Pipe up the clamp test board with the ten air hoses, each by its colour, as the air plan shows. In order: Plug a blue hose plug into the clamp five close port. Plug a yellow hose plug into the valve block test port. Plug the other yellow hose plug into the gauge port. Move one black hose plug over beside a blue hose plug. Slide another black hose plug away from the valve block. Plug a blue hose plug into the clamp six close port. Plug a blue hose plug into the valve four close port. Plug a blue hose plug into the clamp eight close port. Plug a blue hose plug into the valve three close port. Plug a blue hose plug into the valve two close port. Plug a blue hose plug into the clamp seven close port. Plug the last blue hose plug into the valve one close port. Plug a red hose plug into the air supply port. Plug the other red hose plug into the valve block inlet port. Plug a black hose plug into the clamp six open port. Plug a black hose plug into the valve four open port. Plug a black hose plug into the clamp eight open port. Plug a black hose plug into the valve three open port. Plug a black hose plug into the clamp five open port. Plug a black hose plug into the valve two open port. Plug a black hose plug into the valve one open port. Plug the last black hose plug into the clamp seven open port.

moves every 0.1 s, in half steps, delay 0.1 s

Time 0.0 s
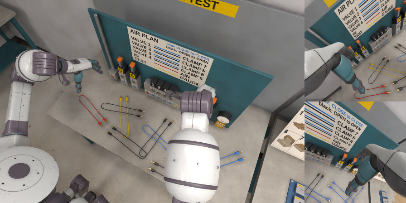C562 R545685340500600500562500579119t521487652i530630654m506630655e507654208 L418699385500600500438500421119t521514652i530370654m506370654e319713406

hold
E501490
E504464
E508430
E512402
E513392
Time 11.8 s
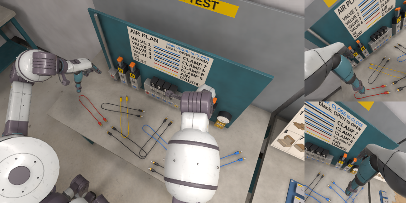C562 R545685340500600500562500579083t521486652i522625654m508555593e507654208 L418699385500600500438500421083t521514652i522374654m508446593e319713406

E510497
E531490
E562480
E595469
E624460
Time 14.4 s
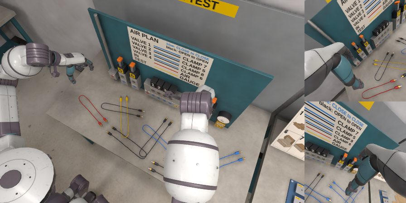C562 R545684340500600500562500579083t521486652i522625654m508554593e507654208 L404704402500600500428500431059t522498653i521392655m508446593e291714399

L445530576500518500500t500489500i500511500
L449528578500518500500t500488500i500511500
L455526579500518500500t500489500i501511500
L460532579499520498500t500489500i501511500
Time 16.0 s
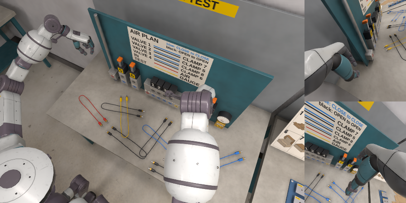C562 R545685340500600500562500579083t521486652i522625654m508554593e507653208 L395737468508599492401507486010t522464653i524421654m509446593e293733401

L540550578498518494500
L541550575497518492500e597500526
L541546569496518495500
L539538563499516496500
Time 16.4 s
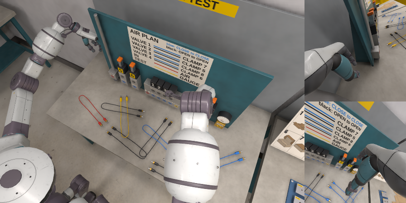C562 R545685340500600500562500579083t521486652i522625654m508554593e507654208 L403748483512598487401512499012t522465654i523419655m509446593e313734406

L539530553499512496500
L531524539500508497500
L522516528500506500500
L510506515501504502500
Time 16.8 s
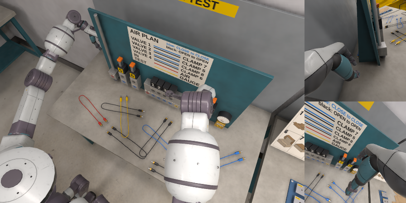C562 R545685340500600500562500579083t521486652i522625654m508554593e507654208 L409753492514598484401515506012t522465654i523419655m509446593e333730408

hold
L500498500
hold
L500500500
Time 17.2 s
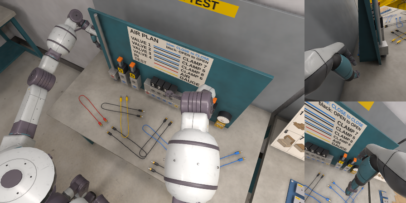C562 R545684340500600500562500579083t521486652i522625654m508554593e507654208 L410754492513598485401514507012t522465654i523419655m509446593e335729408

hold
B500501500
B500502499
L499500498 B499502498
B499503498
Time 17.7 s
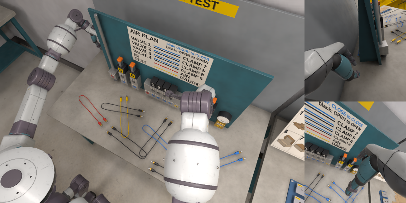C562 R545685340500600500562500578083t521486652i522625654m508554593e506654208 L410754492513598485401514507012t522465654i523419655m509446593e335729408

L500500497500498500500 B499503498
L499498498 B499504498
B499505498
L499498498 B499506497
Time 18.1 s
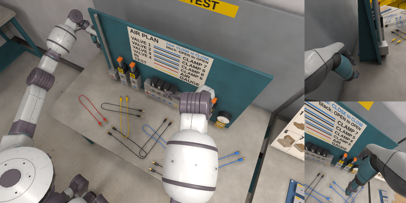C562 R544685339500600500562500578083t521486652i522625654m508554593e505654208 L410754492513598485401514507012t522465654i523419655m509446593e333730409

L499500496 B499506497
L499500496500498500500 B498506496
L499500496 B498507496
L499500496500498500500 B498508495
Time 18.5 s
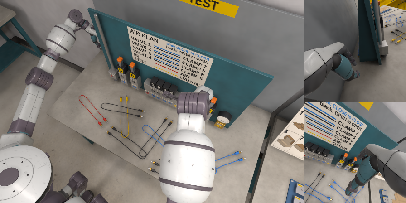C562 R542685338500600500563500577083t521486652i522625654m508554593e502654208 L410753492513598485401514507012t522465654i523419655m509446593e330731410

L499500496499498498500 B498509496
L497502497 B498509495
L497502497500498500500 B498509495
L499500496500498500500 B498510494
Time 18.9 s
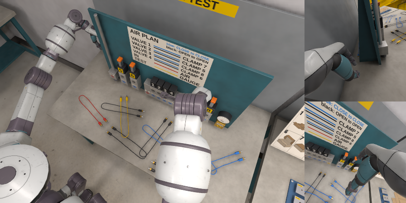C562 R540685337500600500564500577083t521486652i522625654m508554593e498654207 L410754492513598484401514507012t522465654i523419655m509446593e327733412

L501498494500496500500 B498511494
L500498494 B498511494
L496502495500498500500 B497511494
L498502494500498500500 B497512493
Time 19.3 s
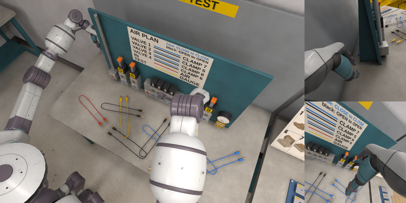C562 R538685336500600500566500575083t521486652i522625654m508554593e494654207 L410753492513598485401514507012t522465654i523419655m509446593e323734415

L498500494500496500500 B497513493
L499498493 B497513493
L498500494 B497514493
L499500493499498499500 B497514492
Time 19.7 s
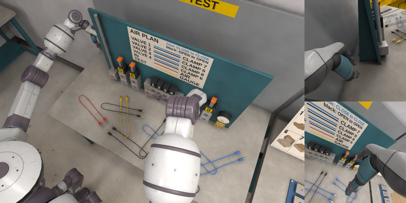C562 R535685335500600500567500574083t521486652i522625654m508554593e488654206 L410753492513598485401514507012t522465654i523419655m509446593e319735418

L497500494500496500500 B497515492
L496502493500496500500 B496515492
L498500491500496500500 B496515491
L497500491 B496515491
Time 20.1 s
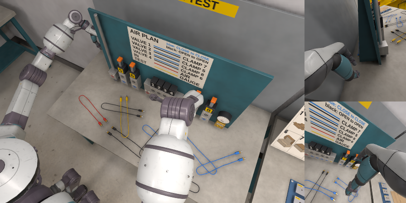C562 R532685333500600500569500573083t521486652i522625654m508554593e482654206 L410754492513598485401514507012t522465654i523419655m509446593e314737421

L499498493500496500500 B497516491
L499500493e479500498 B497516491
L497502494499496499500 B497517491
L497500494 B496517491
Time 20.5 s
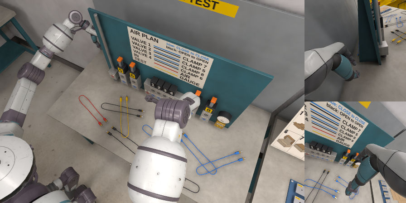C562 R528685332500600500571500571083t521486652i522625654m508554593e475654206 L410754492513598484401514507012t522465654i523419655m509446593e309737425

L497498492500496500500 B496517491
L497500492500496500500 B496517490
L498500490501496499500 B496517490
L500502492500496500500 B496518490
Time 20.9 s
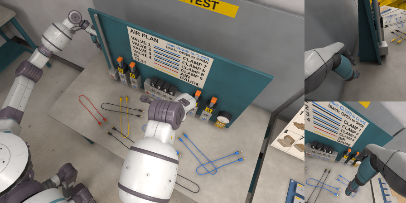C562 R525685330500600500573500569083t521486652i522625654m508554593e468654206 L410753492513598485401515507012t522465654i523419655m509446593e305738429

L497500492500496500500 B496518490
L496500493500496500500 B496518490
L497500492500496500500 B496518490
L498500490500496500500 B496518490
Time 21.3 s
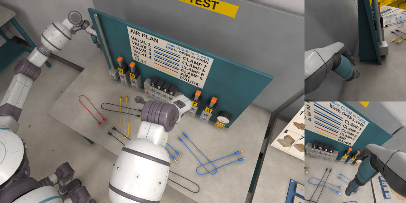C562 R520685329500600500575500567083t521486652i522625654m508554593e460654206 L410753492513598485401514507012t522465654i523419655m509446593e300739434

L498500490499496499500 B496519490
L497500492499496499500 B496519490
L497500492500496500500 B496519490
L497502492500496500500 B496518490
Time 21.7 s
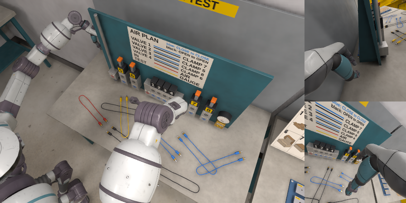C562 R516685327500600500576500565083t521486652i522625654m508554593e453654206 L410753492513598485401514507012t522465654i523419655m509446593e296740439

L498500490500496500500 B495518490
L499500492500496500500 B495518490
L498500490500496500500 B496518489
L496500492500496500500 B496518490
